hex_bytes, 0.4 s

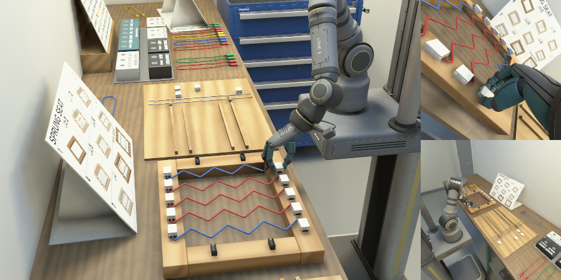R 158 693 1038, -2 100 1, -99 -2 -12, 15, tips 13 25 104, 20 52 105, 5 52 105. Base. Camera 743, -1 51 86, 100 2 0

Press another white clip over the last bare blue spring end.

65795B71880C8228CBBB48047D47FD80084C80280183C807800800800
